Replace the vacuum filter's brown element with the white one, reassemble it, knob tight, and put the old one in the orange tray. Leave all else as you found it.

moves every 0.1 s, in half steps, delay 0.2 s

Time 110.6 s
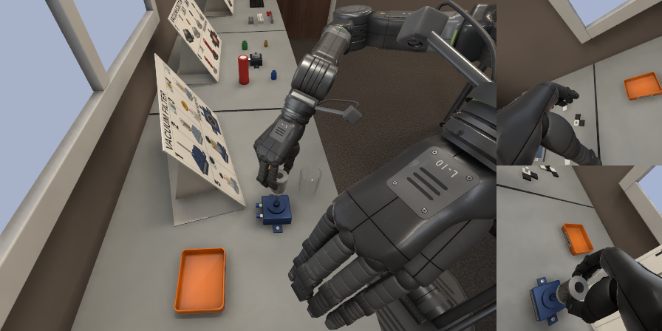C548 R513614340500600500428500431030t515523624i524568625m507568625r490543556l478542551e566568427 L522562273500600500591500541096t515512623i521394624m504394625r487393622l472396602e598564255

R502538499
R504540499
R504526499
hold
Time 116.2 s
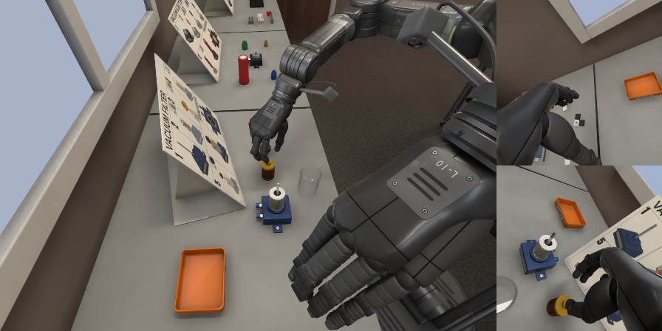C548 R510622369500600500428500431035t515522624i523572625m506572625r490540566l479539559e581564442 L522562273500600500591500541096t515512623i521394624m504394625r487393622l472396602e598565255

R500528508t500508499i500496499m500496499r500500498l500500498
R502520501t500501500i500499500m500499500r500500501l500500501
R503514497t500507498i500496499m500496499r500500499l500500499
R504512499t500496501i500501501m500501501r500500501l500500501
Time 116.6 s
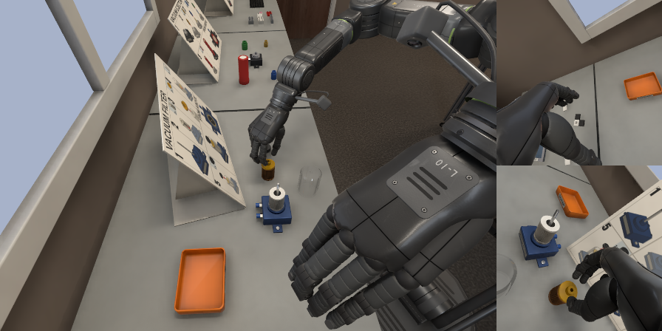C548 R510629371500600499428500431025t515528624i524568625m506569625r490540565l479539558e581565443 L522562273500600500591500541096t515512623i521394624m504394625r487393622l472396602e598565255

R502510499e495494496
R502506499e495494496
Re497500497
hold
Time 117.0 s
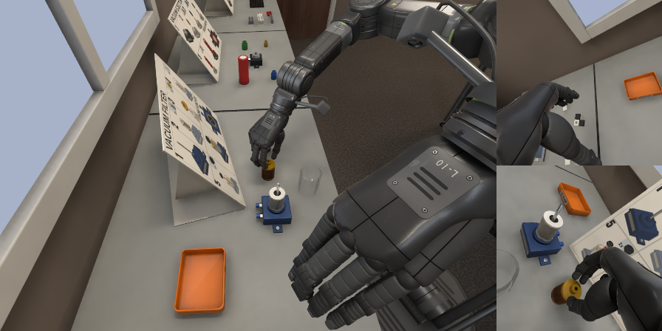C548 R510632371500600500428500431029t515525625i524569626m506569625r490540566l478539559e581565442 L522562273500600500591500541096t515512623i521394624m504394625r487393622l472396602e598564255

hold
hold
R504500501t500503500i500498500m500499500
Rt500507498i500496499m500497499r500500499l501500499
Rt500506500i500494500m500495500r500501500l501500500
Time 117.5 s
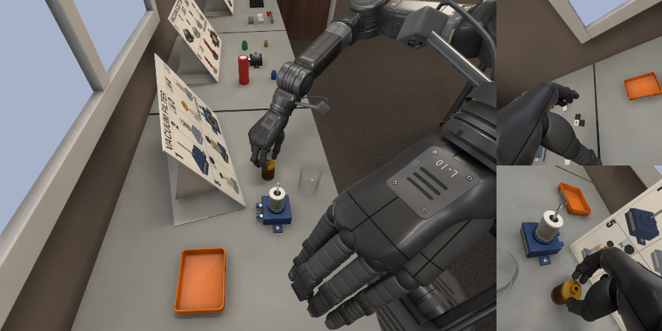C548 R510632371500600500428500431029t515525625i524569626m506569625r490540566l478539559e581565442 L522562273500600500591500541096t515512623i521394624m504394625r487393622l472396602e598565255

Ri500495500m500495500
Ri500495500m500496500r500500501l500500501
Rt500504500i500494500m500495500
Rt500505500i500495500m500495500
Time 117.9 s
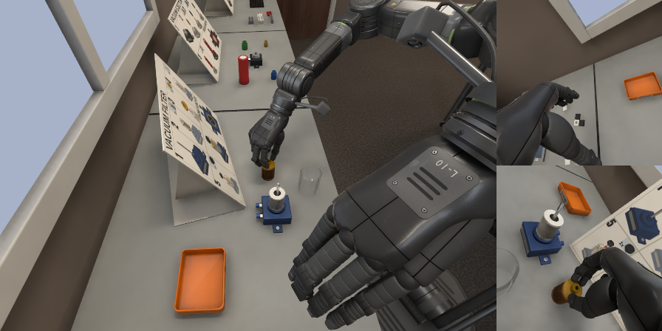C548 R510632372500600500428500431017t515531625i524562625m506564625r490540566l479539559e581565442 L522562273500600500591500541096t515512623i521394624m504394625r487393622l472396602e598565255

Rt500505500i500495500m500495500
Rt500499500i500499500m500495500
Rt500504498i499497499m500499499
Rt500510497i499495498m500497498r500500498l500500498
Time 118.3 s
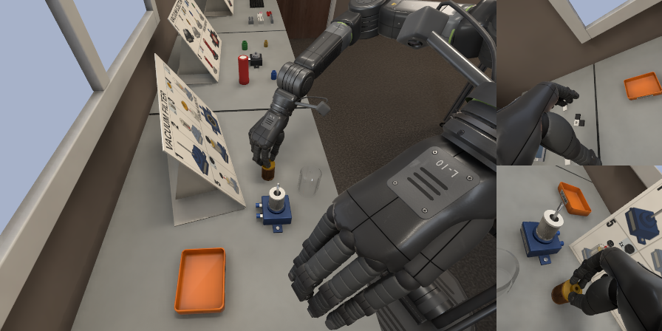C548 R510632372500600500428500431010t515533625i524558626m506559626r490540566l479539560e581565442 L522562273500600500591500541096t515512623i521394624m504394625r487393622l472396602e598565255

Rt501517495i499493498m500496497r500500497l501500497
Rm499494497r500500497
Ri498493497m499493497r500500497l501501497
Rr500500497
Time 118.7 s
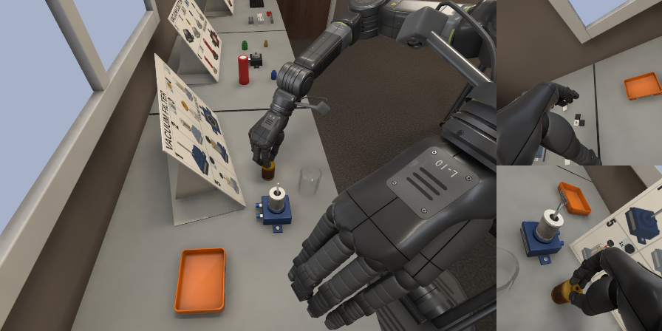C548 R510632372500600500428500431007t515536624i524557626m506559625r490540563l479539557e581565442 L522562273500600500591500541096t515512623i521394624m504394625r487393622l472396602e598565255

Rm500492497r500500497l500500498
Rr500500497l500500498
hold
Ri499493498m500493497r500501497l500501498
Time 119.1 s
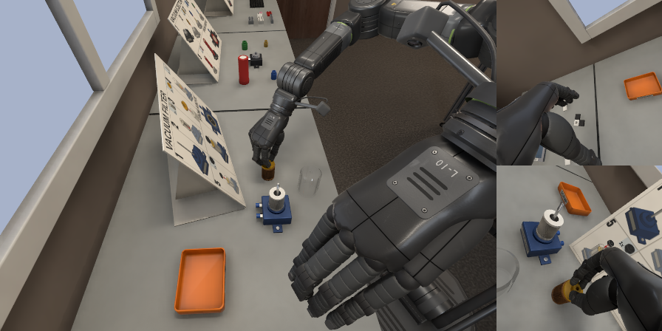C548 R510632372500600500428500431007t515536624i523557625m506559625r490540560l479540554e581565442 L522562273500600500591500541096t515512623i521394624m504394625r487393622l472396602e598565255

R502490499
R502482499
R502476499r500501499l500501499
R504474499
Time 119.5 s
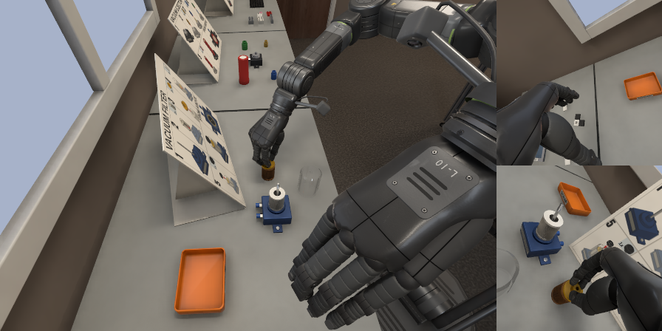C548 R510631372500600500428500431007t515536624i524556625m506559625r490541558l478541552e581565443 L522562273500600500591500541096t515512623i521394624m504394625r487393622l472396602e598565255

R503474497
R503478497r499501499l500501499
R502486499
hold
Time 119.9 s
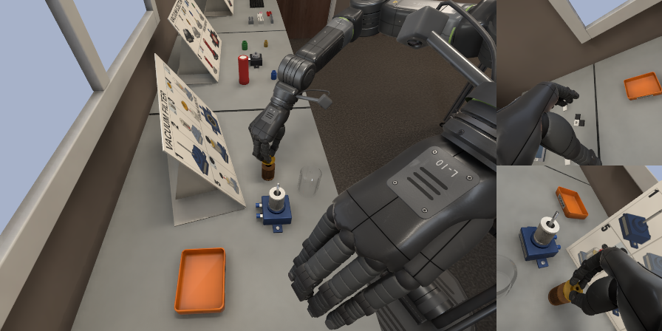C548 R510626371500600499428500431007t515536624i524556625m506559625r490542557l478542551e582564443 L522562273500600500591500541096t515512623i521394624m504394625r487393622l472396602e598565255

hold
R504466478
R506438456
R507428446
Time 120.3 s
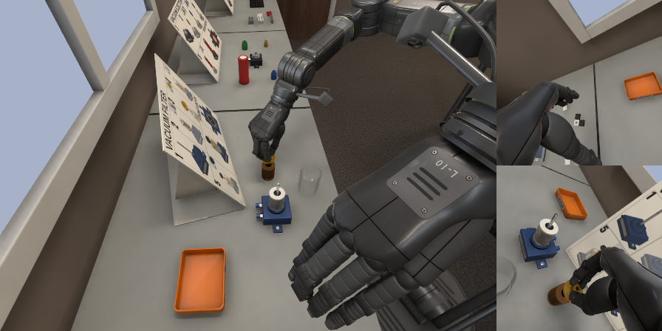C548 R510622369500600499428499431007t515536624i524556625m506559625r490542556l478542551e581564443 L522562273500600500591500541096t515512623i521394624m504394625r487393622l472396602e598565255

R506440448
R506454448
R507468446
R508482442
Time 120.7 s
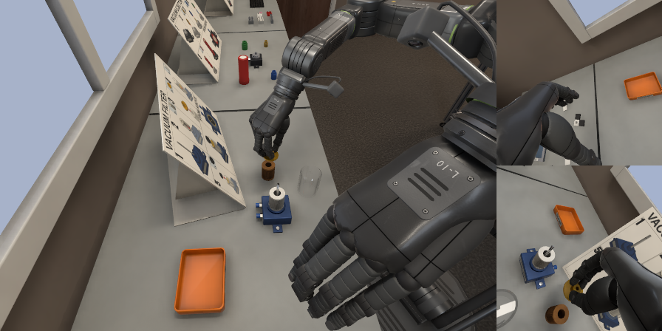C548 R511611358500600500428500431007t515536624i524556625m506559625r490542556l478542551e576564439 L522562273500600500591500541096t515512623i521394624m504394625r487393622l472396602e598565255

R509492438
R512496435
R511494437e469504462
R510496449e475498470
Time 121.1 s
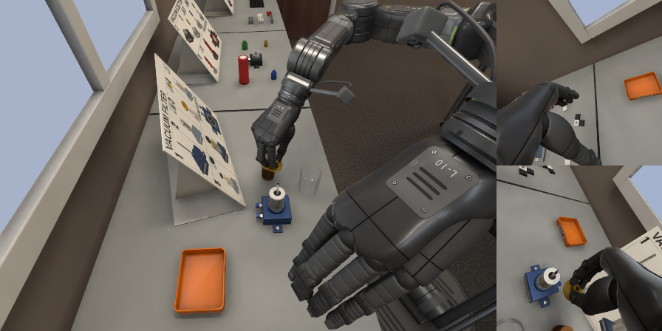C548 R513609345500600500428500431007t515536624i524556625m506559625r490542556l478542551e570566431 L522562273500600500591500541096t515512623i521394624m504394625r487393622l472396602e598565255

R506496464e482498476
R505500483e491504487
R504504495
R504510501
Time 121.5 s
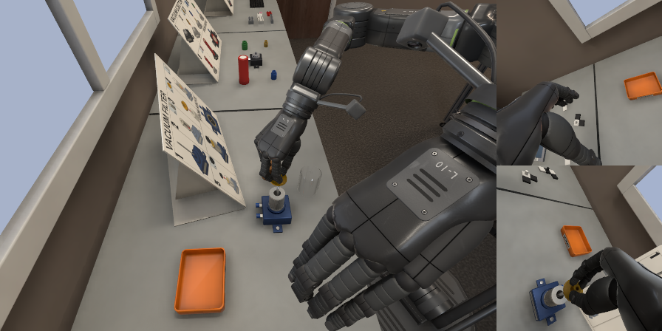C548 R513609339500600500428500431007t515536624i524556625m506559625r490542556l478542551e566566426 L522562273500600500591500541096t515512623i521394624m504394625r487393622l472396602e598564255

R502510499
R502506499
Rt503513495r500501499
hold
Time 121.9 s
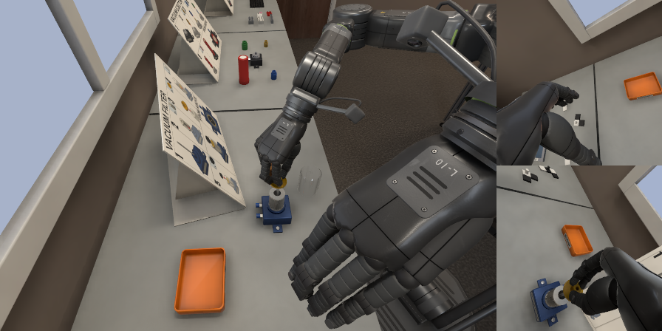C548 R514612339500600500428500431007t515536624i524556625m506559625r490542556l478542551e566567426 L522562273500600500591500541096t515512623i521394624m504394625r487393622l472396602e598565255

hold
R504500501
hold
R504500501t499510497i499494498
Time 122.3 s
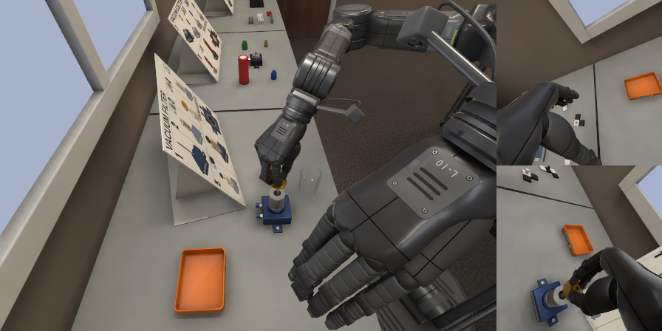C548 R514612339500600500428500431006t517536624i524556625m506559625r490543556l478542551e566567427 L522562273500600500591500541096t515512623i521394624m504394625r487393622l472396602e598565255

R504500501t499508498i499495498m500494497
hold
Rm500495498
Rt500510497i499497499
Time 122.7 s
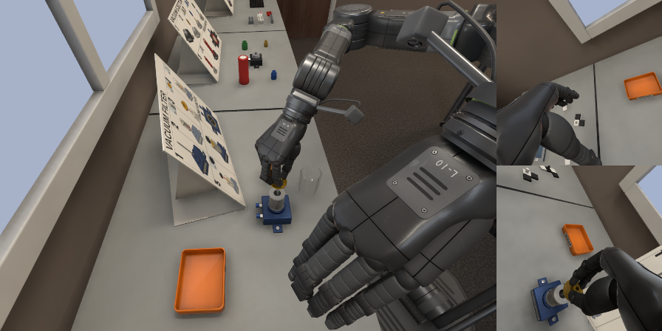C548 R514612339500600500428500431007t516535624i524555625m506558625r490543556l478542551e566567427 L522562273500600500591500541096t515512623i521394624m504394625r487393622l472396602e598565255

hold
hold
R502498499
hold
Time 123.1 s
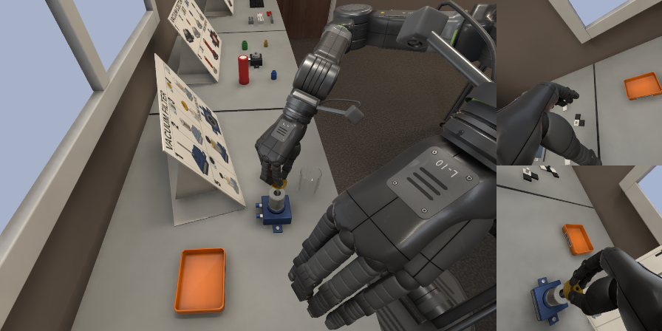C548 R514612339500600500428500431007t516535624i524556625m506559625r490543556l478542551e566567427 L522562273500600500591500541096t515512623i521394624m504394625r487393622l472396602e598565255

hold
R502500499
hold
R502502501
R502502501
R502504501
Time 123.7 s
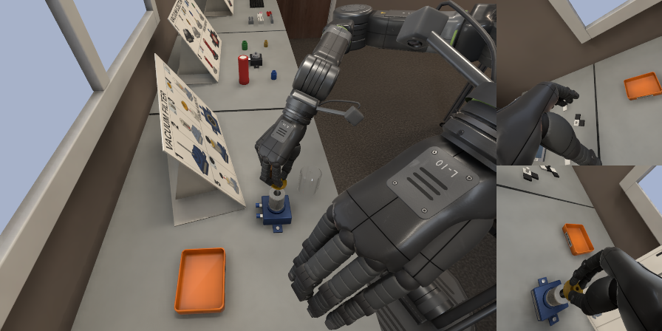C548 R514613339500600500428500431007t516535624i524556625m506559625r490543556l478542551e566567427 L522562273500600500591500541096t515512623i521394624m504394625r487393622l472396602e598565255

R502504499t499509497
R502504499
Rt499511496i499496498m500494497
R502500501t499509498i499496499m500495498
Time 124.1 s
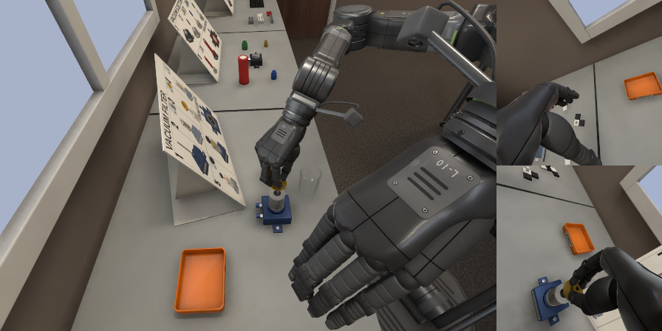C548 R514614339500600500428500431007t516535624i524556625m506559625r490543556l478542551e566567427 L522562273500600500591500541096t515512623i521394624m504394625r487393622l472396602e598565255

hold
Rt499509497
hold
R502504499
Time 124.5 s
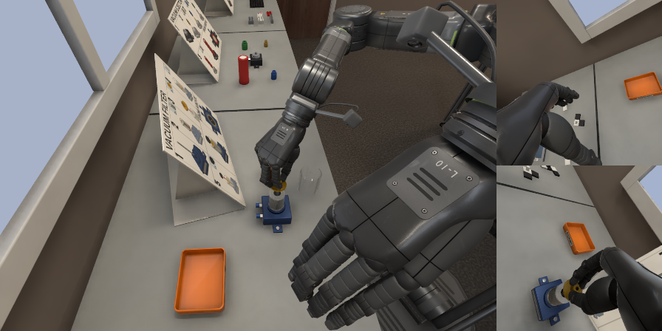C548 R514615339500600499428500431007t516536625i524556626m507559625r490543556l478542551e566567427 L522562273500600500591500541096t515512623i521394624m504394625r487393622l472396602e598565255

R502512499
R502516499
R502514501
R502512501
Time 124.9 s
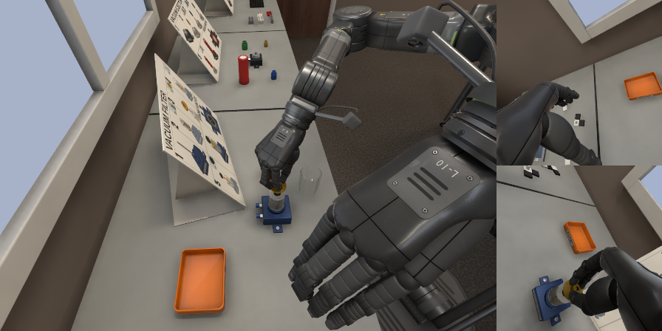C548 R514617339500600500428500431007t516536624i524556626m507559625r490543556l478542551e566568427 L522562273500600500591500541096t515512623i521394624m504394625r487393622l472396602e598565255

R502510501
R502510499t499510497i499495498m499493497
R501510498t499512497
R501510498t500513496i498494498m499492496
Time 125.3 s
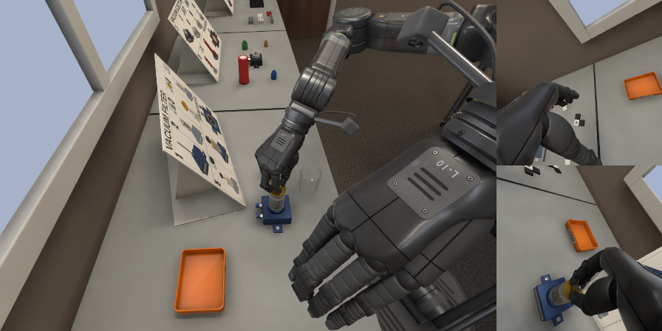C548 R514620339500600500428500431007t516536624i524556625m506559625r490543556l478542551e567569427 L522562273500600500591500541096t515512623i521394624m504394625r487393622l472396602e598565255

R502508499t500512496i498496498m500493497
R502506501t500514495i498495498
R502504501i499495498m500493497
Rt499509497i500497499m500495498
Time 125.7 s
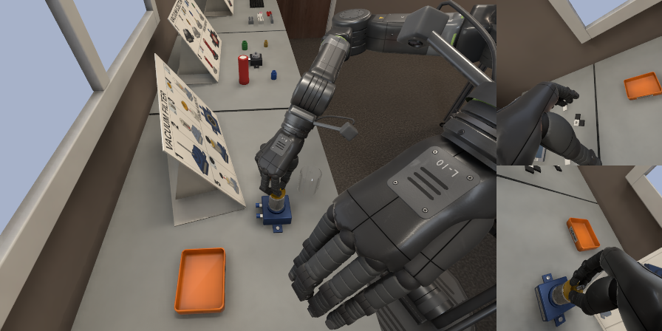C548 R514622339500600500428500431007t516536624i523556625m506559625r490543556l478542551e567570427 L522562273500600500591500541096t515512623i521394624m504394625r487393622l472396602e598564255

Rt499510496i499496498m500494497
R501500498t499511496i499495498m500493497
Rt499513495
Rt499510497i499496499m500494498
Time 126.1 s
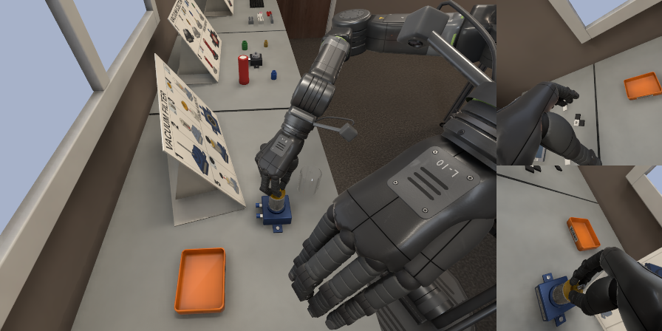C548 R514622339500600500428500431007t516535624i524556625m507559625r490543556l478542551e567570426 L522562273500600500591500541096t515512623i521394624m504394625r487393622l472396602e598564255

Rt500504499i500499500m500498499
Rt500499500i500501500m500501500
Rt500499500i500502500m500502500
Rt500498500i500502500m500502500
Rt500498500i500503500m500503500
Rt499494500i500508500m500506500r500499501l500499501
Rt499488500i500514500m500509500r500499502l501498505
Rt498487500i500514500r500500505l500499503
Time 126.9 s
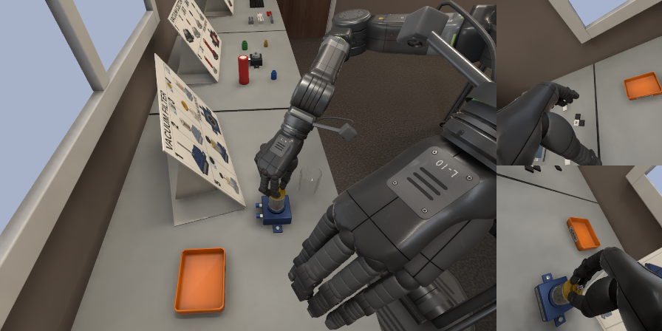C548 R513622339500600500428500431014t517532624i524560625m507563625r490543556l478542551e566570426 L522562273500600500591500541096t515512623i521394624m504394625r487393622l472396602e598564255

Rt499492500i499512500r500499504l501498505
Rt500499500i499501500m500503501r500498507l500500503
Rt500502500i500497500m499503501r500499505
R502496499t500497500i500501500m499507500r500499504l500500502
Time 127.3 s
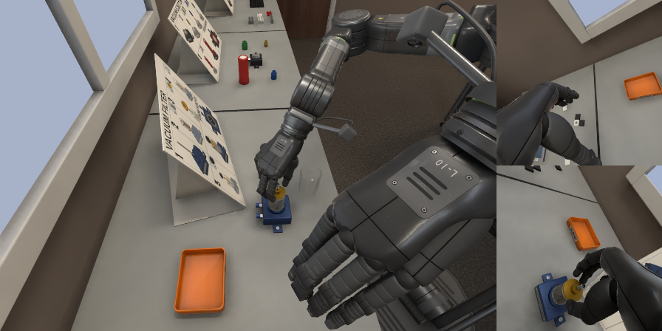C548 R513623339500600500428500431036t515521624i523575625m507569625r490541562l478540556e566570426 L522562273500600500591500541096t515512623i521394624m504394625r487393622l472396602e598565255

R504484499t500491500i500508500m500510500r500500502
R504470499t500487500i500512500m500512500
R505464497l501500501
R505464497t500495500
